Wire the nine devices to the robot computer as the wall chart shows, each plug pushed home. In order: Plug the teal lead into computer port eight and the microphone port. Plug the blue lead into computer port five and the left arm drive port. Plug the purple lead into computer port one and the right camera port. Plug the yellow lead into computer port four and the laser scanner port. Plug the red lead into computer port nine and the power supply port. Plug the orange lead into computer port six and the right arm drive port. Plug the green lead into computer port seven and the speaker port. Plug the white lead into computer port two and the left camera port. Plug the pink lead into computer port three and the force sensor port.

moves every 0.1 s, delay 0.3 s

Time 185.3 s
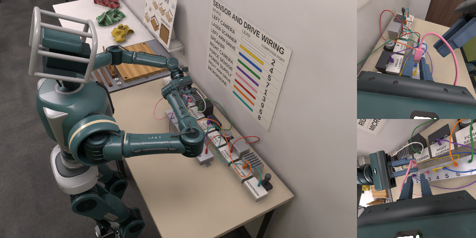C545 R503741526525575561539550423019e508698419 L511750532538549422410500456016e416713581

R504501502
R509502505500501500500
R514503509
R516504511
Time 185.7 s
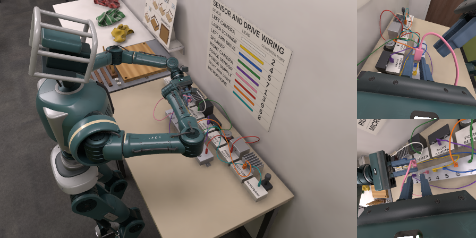C545 R504741526525575561539550423019e508698419 L511750532538549422410500456016e416713581

R514505510
R511507509500501500500
R506506507
R503505505
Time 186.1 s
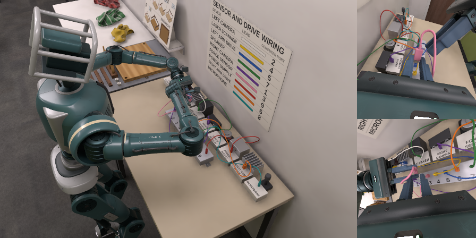C545 R509743530525575561538550422019e508699422 L511750532538550422410499455016e416713581

hold
hold
hold
R500500500500500500481
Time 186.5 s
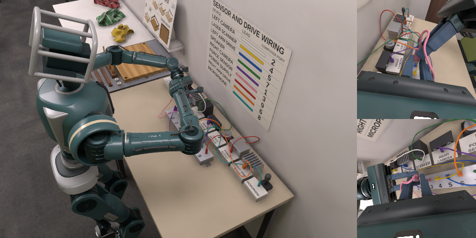C545 R512745532526575561538550422019e508700424 L511750532538550422410499456016e416713581

hold
hold
hold
hold
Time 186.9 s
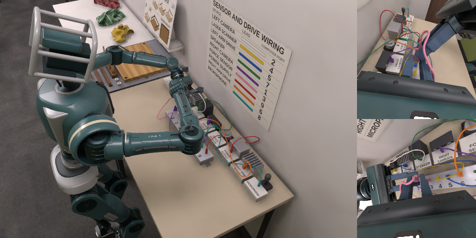C545 R512745532526575561538550422010e508700424 L511750532538549422410500455016e416713581

hold
R500500500
hold
hold
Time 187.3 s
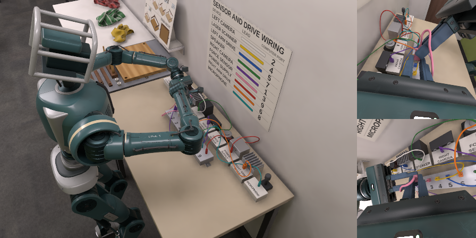C545 R512745532526575561538550422009e508700424 L511750532539549422410499455016e416713581

hold
hold
hold
hold
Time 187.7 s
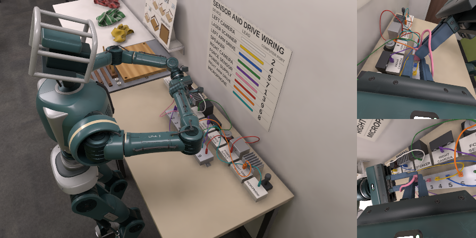C545 R512745532526575561538550422009e508700424 L511750532538549422410500455016e416713581

hold
L500500500500500500510
L500500500500500500509
hold
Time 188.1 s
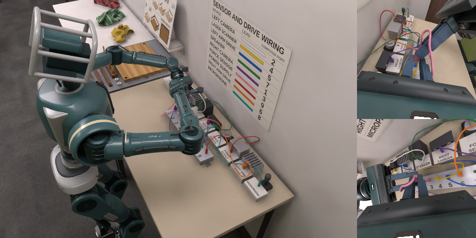C545 R512745532526575561538550422009e508700424 L511750532538549422410499456016e416713581

hold
hold
R501497498 L498497504
R504493495 L494494511
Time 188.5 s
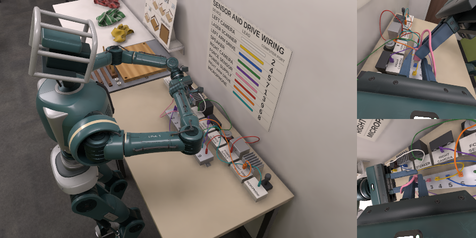C545 R512745532526575561538550422009e508700424 L511750532538549422410499456025e416713581

R516495486496500498500 L483492520502498502500
R531501476491500496500e502488489 L469494528506495505500
R545509467486499494500e502486487 L453501531510492509500
R553516462483499492500e502489490 L442509528513490513540
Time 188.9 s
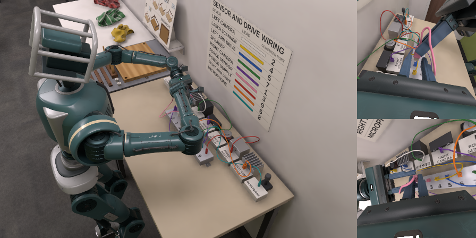C545 R514743529527576559538548421009e508699422 L508748536539550423411499455025e413712583

R554526462481500491500 L435516526514488516540e443472517
R549534466481500491500 L434517525515487516540
R538544474482500491500 L433518526516487516540
R526554483485499493500 L434521525516488517540
